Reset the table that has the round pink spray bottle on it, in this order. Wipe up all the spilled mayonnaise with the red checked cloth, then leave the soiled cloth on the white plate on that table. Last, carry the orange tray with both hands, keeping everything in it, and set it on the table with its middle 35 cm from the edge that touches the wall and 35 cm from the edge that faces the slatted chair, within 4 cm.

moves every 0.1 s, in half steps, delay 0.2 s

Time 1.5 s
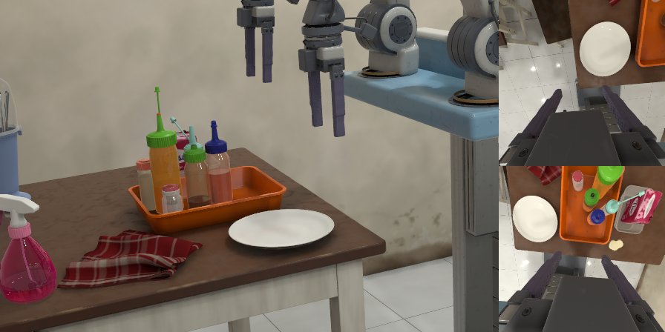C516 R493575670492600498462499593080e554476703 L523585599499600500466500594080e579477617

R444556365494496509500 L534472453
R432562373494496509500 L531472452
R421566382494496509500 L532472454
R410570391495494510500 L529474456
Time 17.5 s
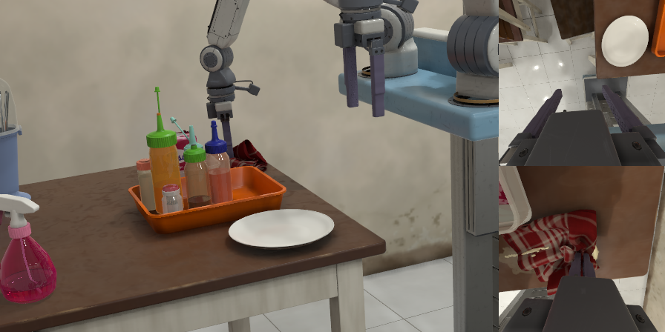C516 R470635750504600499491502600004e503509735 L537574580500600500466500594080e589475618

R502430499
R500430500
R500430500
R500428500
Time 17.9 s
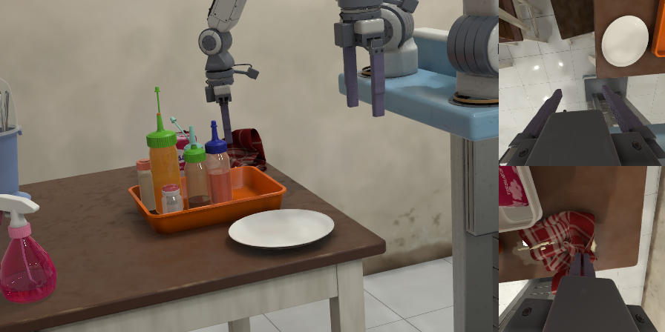C516 R470624750504600499491502600004e508502733 L537574580500600500466500594080e589475618

R500424500
R498420501
R496418512
R491422527
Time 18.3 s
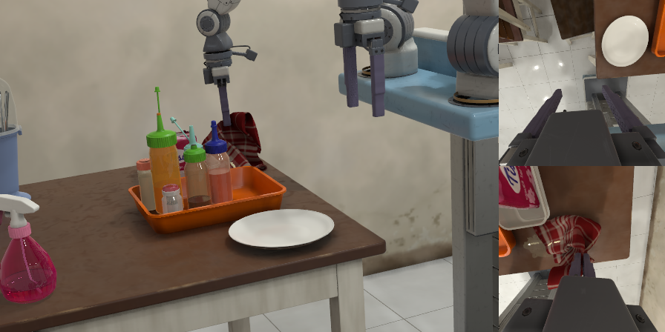C516 R470613750504600499491502600004e514496731 L537574580500600500466500594080e589475618

R482440554
R476466574501500502500
R475508577
R480548562
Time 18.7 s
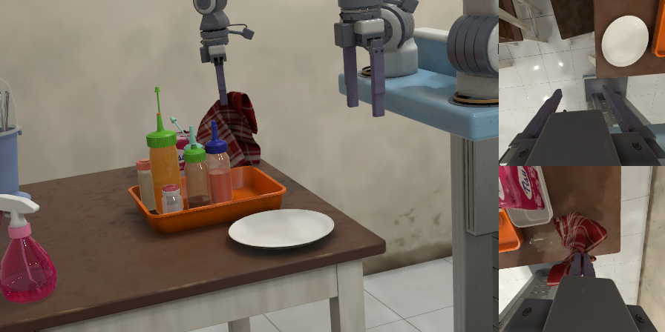C516 R469601753504600499491502600004e519492730 L537574580500600500466500594080e589475618

R487580536
R495602518
R499612506
R501614502
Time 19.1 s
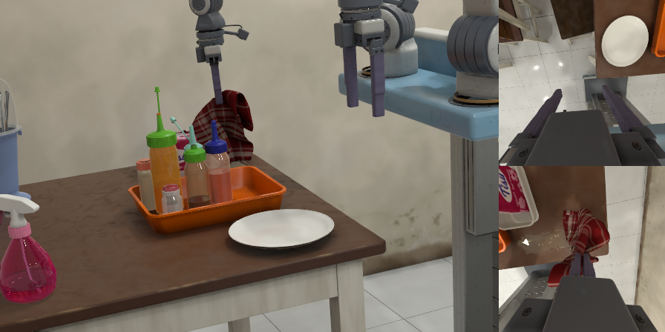C516 R465605763503600499491502600004e515497736 L537574580500600500466500594080e589475618

R500608500
R500596500
R500580500
R500566500
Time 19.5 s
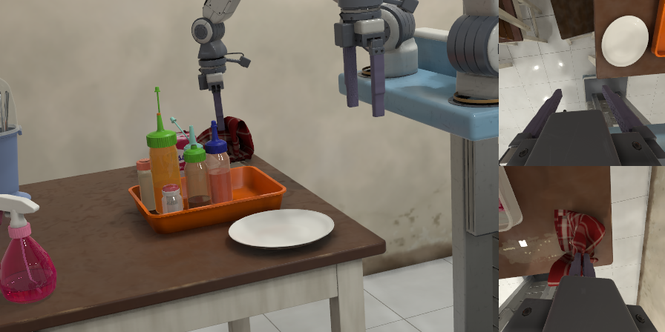C516 R465623764503600499491501600004e507506740 L537574580500600500466500594080e589475618

R500554500
R500544500
R500528500
hold
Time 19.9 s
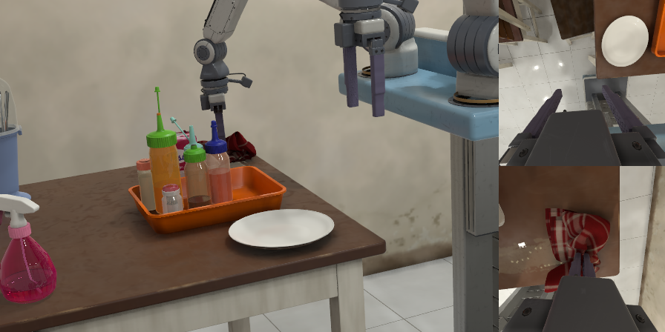C516 R465634764503600499491501600004e503513743 L537574580500600500466500594080e589475618

R502510499
hold
hold
hold
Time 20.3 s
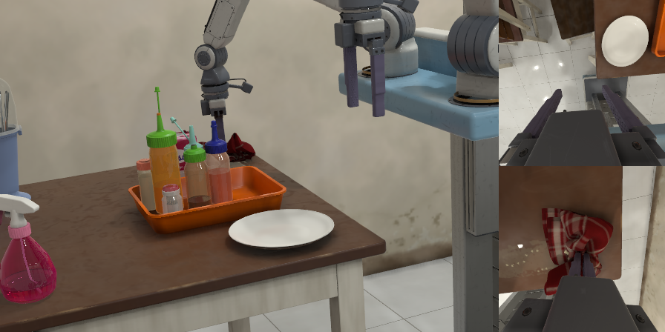C516 R465637764503600499491501600004e502515743 L537574580500600500466500594080e589475618

R503508498
R505508490
R508506479
R512506466
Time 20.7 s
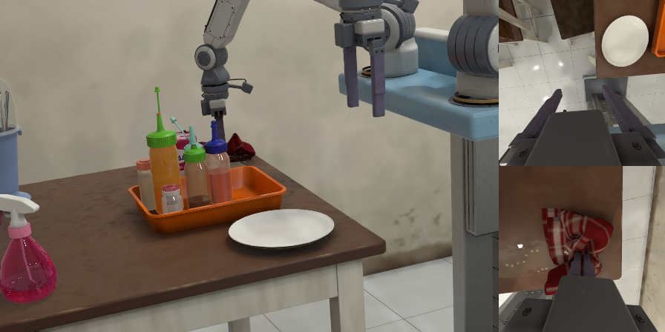C516 R465637764503600499491501600004e502515743 L537574580500600500466500594080e589475618

R516506457
R520506452
R518506451
R520506449498502497500
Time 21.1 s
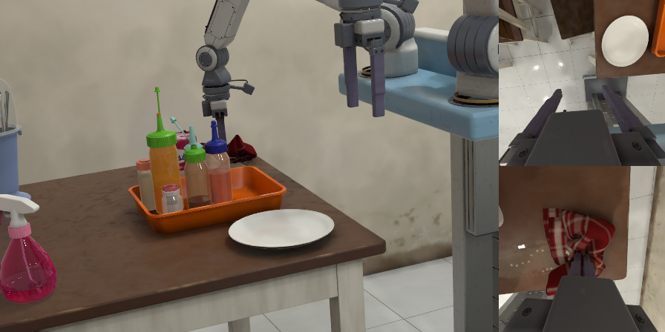C516 R466637761502600500491500600004e502513741 L537574580500600500466500594080e589475618

R518506451
R518506451
R520506449
R520506449499500498500
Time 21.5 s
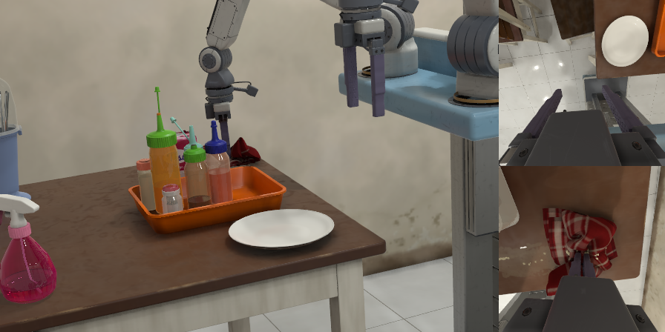C516 R468637753503600500491501600004e502511738 L537574580500600500466500594080e589475618

R517506449
R517506449
R516506450
R516506450
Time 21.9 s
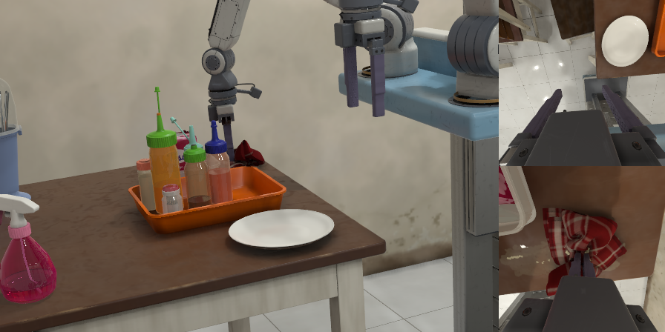C516 R471637746503600500492501600004e502509734 L537574580500600500466500594080e589475618

R515506448
R515506448
R515506448
R513506449
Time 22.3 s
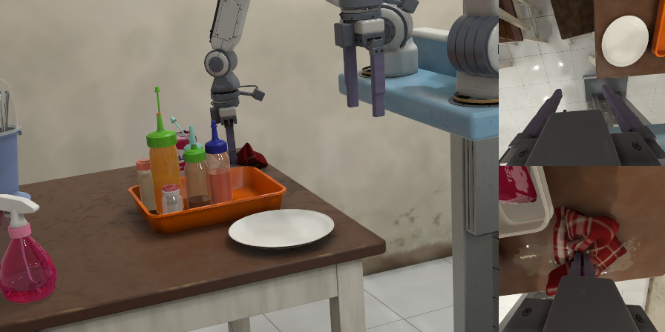C516 R473637739503600500491501600004e501508729 L537574580500600500466500594080e589475618

R515506448
R515506448
R516506450
R516506450
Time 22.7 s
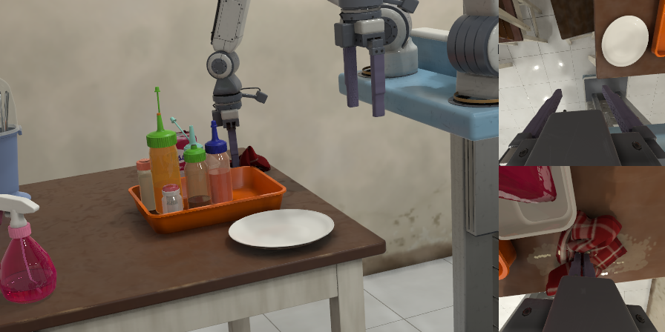C516 R474637731503600500491501600004e501506724 L537574580500600500466500594080e589475618

R516506450
R517506449
R518506451
R519504455
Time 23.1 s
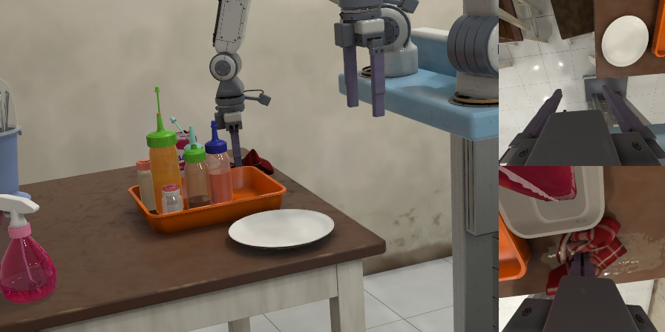C516 R476637723503600500491501600004e501505719 L537574580500600500466500594080e589475618

R516504462
R512506474
hold
hold
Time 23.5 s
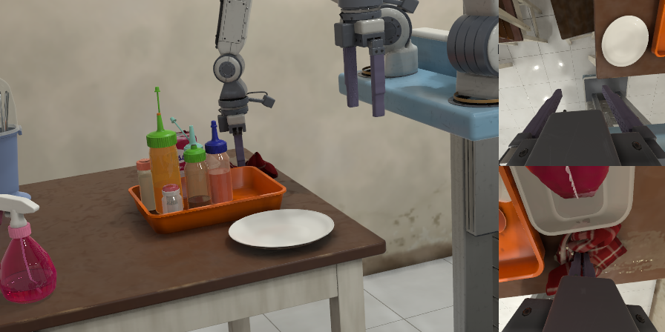C516 R478637716503600500491501600004e501504715 L537574580500600500466500594080e589475618

hold
hold
hold
hold
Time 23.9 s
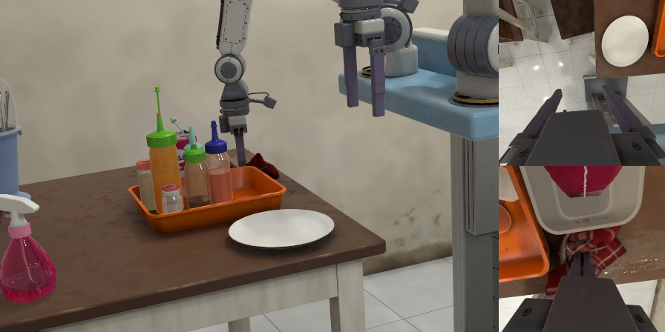C516 R479637715503600499491501600004e501504714 L537574580500600500466500594080e589475618

hold
hold
R508504497
R517504494
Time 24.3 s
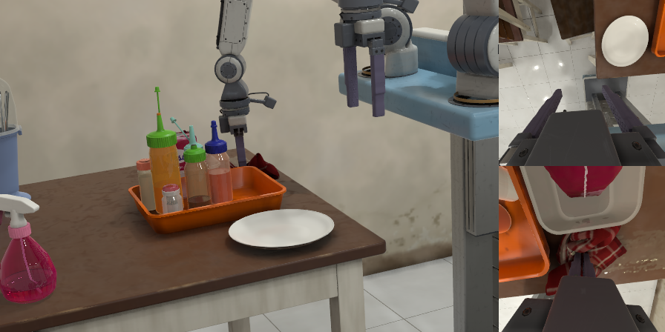C516 R479637715503600499491501600004e501504714 L537574580500600500466500594080e589475618

R528506496
R538506500
R539504509
R538504519
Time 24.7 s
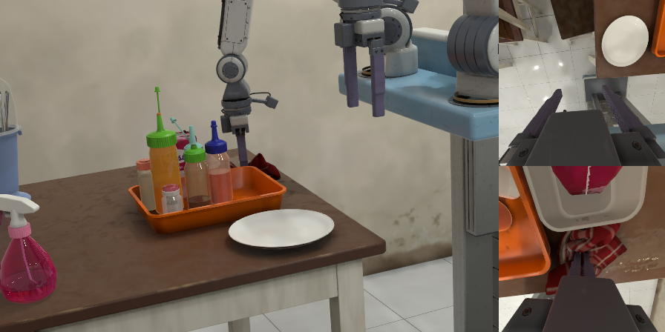C516 R480637714503600499491501600004e501504713 L537574580500600500466500594080e589475618

R531506527
R527506535
R517504539
R511504543499500498500
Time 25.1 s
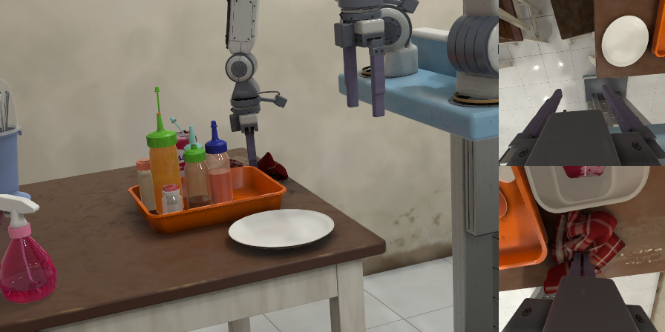C516 R486637716503600499491501600004e503503715 L537574580500600500466500594080e589475618

R503504543
R496506543
R493504542
R491504541502500499500
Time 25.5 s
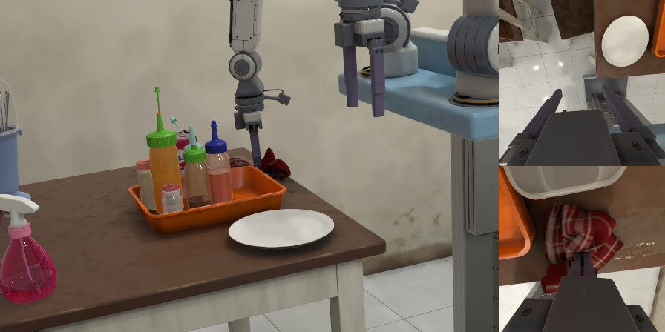C516 R488638723504600498491502600004e503503720 L537574580500600500466500594080e589475618

R489504542
R487504544
R487504544
R487504544
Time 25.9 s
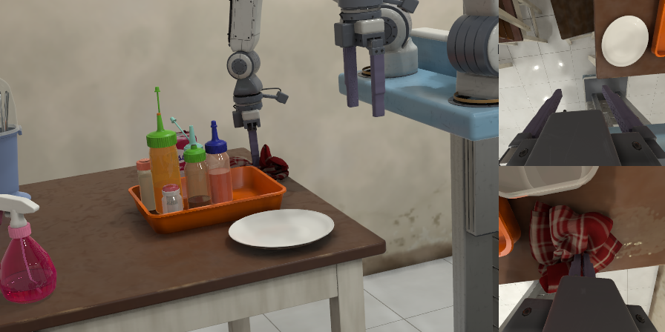C516 R486638729504600498491502600004e503504725 L537574580500600500466500594080e589475618

R488506541
R486504542
R486504542
R486504542
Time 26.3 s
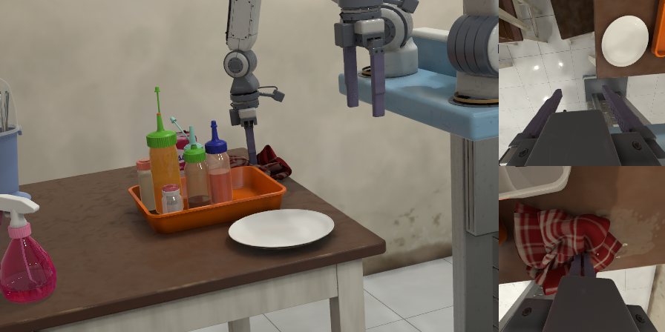C516 R484638736504600499491502600004e504505729 L537574580500600500466500594080e589475618

R486506542
R486506542
R486506542
R484504543
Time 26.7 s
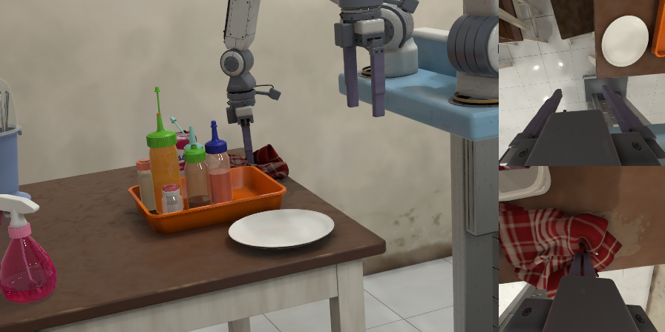C516 R482638742504600499491502600004e504506733 L537574580500600500466500594080e589475618

R486506542
R484506543
R486506542
R486506542
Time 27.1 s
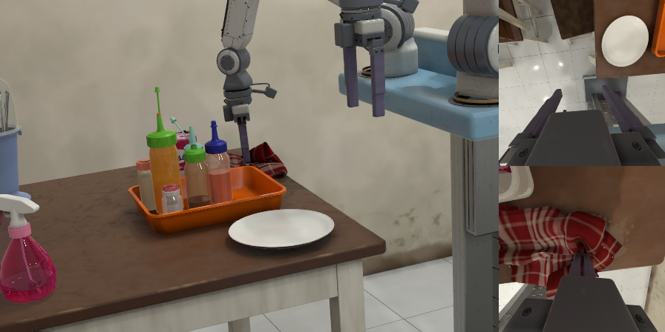C516 R480638748504600499491502600004e504507737 L537574580500600500466500594080e589475618

R486506542
R486506542
R485506540
R486506537
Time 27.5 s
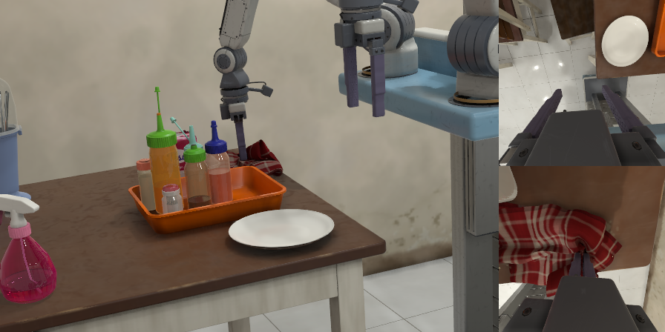C516 R478638754504600498491502600004e505509740 L537574580500600500466500594080e589475618

R490506530
hold
hold
R499506506
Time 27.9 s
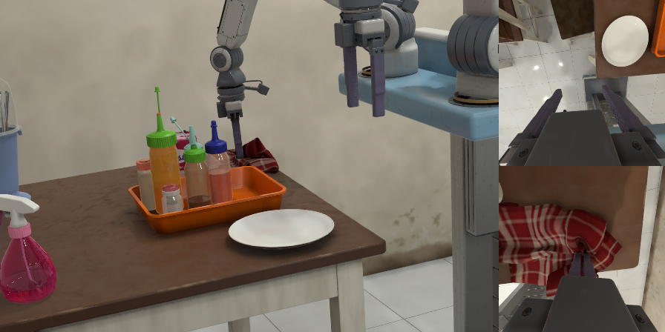C516 R475638760504600498491502600004e505511743 L537574580500600500466500594080e589475618

hold
hold
hold
hold
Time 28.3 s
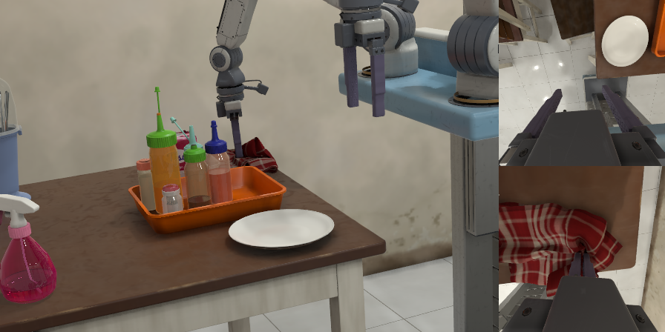C516 R475638761504600499491502600004e505511743 L537574580500600500466500594080e589475618

hold
hold
R500490500
R501478502
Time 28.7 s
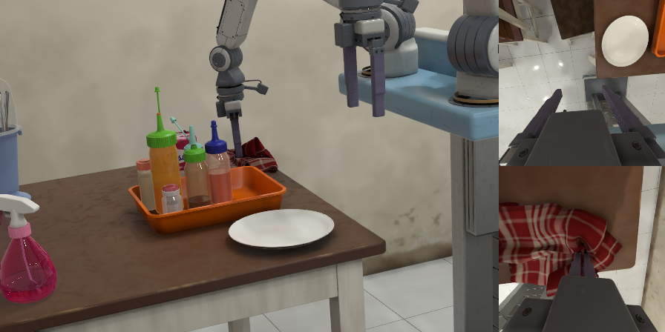C516 R475638761504600499491502600004e505511743 L537574580500600500466500594080e589475618

R501460502
R500444500
R500434500
R500432500
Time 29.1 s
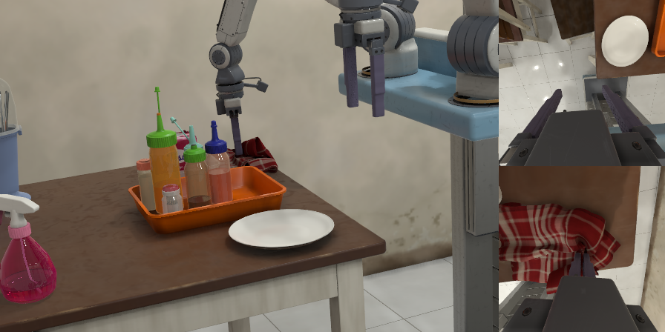C516 R475636761504600499491501600004e506509743 L537574580500600500466500594080e589475618

R502432499
R502432499
R500430500
R500430500
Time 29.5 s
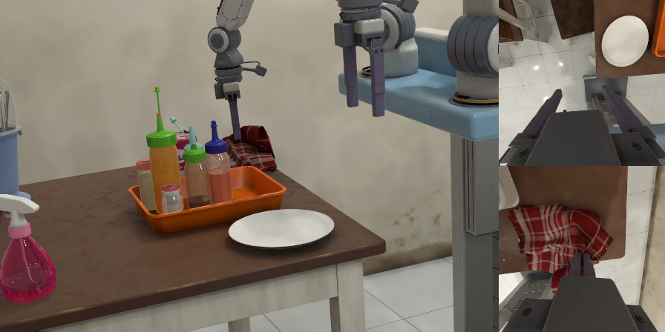C516 R475625761504600499491501600004e511503740 L537574580500600500466500594080e589475618

R501428502
R506426501
R509414504
R514400503
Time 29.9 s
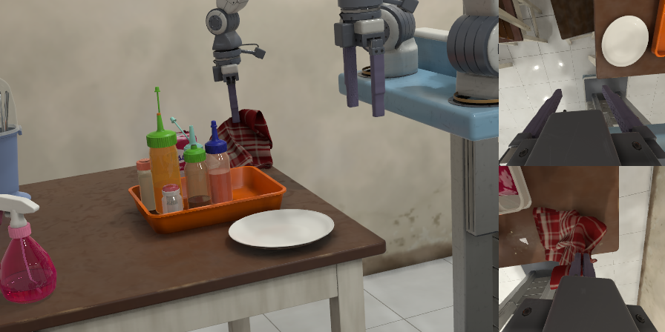C516 R475614761504600499491501600004e516496737 L537574580500600500466500594080e589475618

R518392495
R523392481500498500500
R529410449500496500500
R536430414500492500500
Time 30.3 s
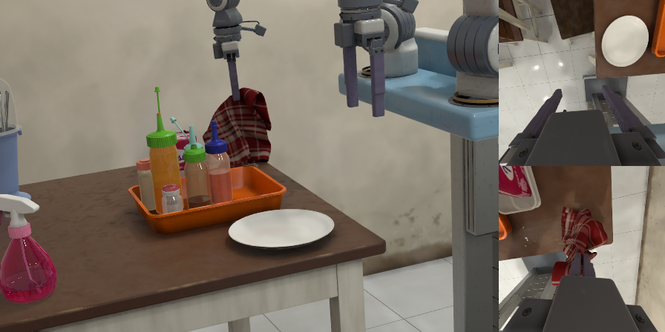C516 R477599761504600499491501600004e524489733 L537574580500600500466500594080e589475618

R541456385500492500500
R543476366498490501500
R545488358498490501500
R546494355498488501500
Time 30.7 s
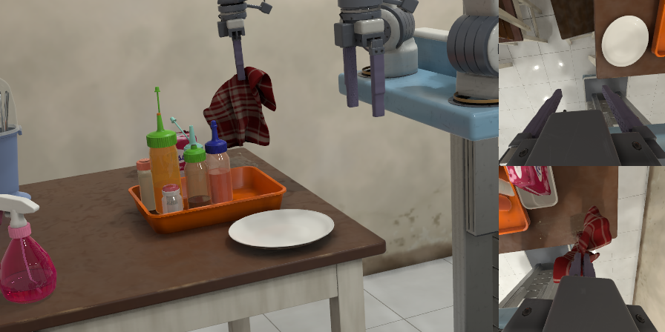C516 R482587751503600500488501599004e534482724 L537574580500600500466500594080e589475618

R545494354498488501500
R545494354498488501500
R545494354498490501500
R545494354498490501500
